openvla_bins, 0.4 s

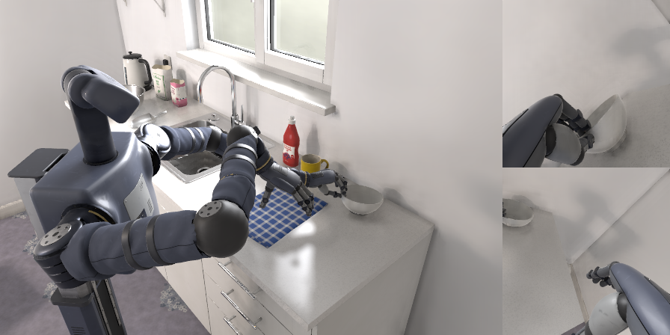R 89 98 1013, 3 85 52, 99 3 -11, 96, tips 15 -12 123, 21 106 124, 4 106 125, -13 107 122, -28 104 102. L 316 95 1370, 66 60 45, -74 61 28, 0, tips 16 -44 121, 20 -54 126, 5 -56 125, -12 -60 121, -27 -51 109. Camera 1789, -3 -85 -52

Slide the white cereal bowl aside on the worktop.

128 128 128 128 128 128 255 128 128 128 128 128 128 128 128 128 128 128 128 128 128 128 126 115 156 128 128 128 0 128 128 128 128 128 128 128 128 128 128 128 128 128 128 128
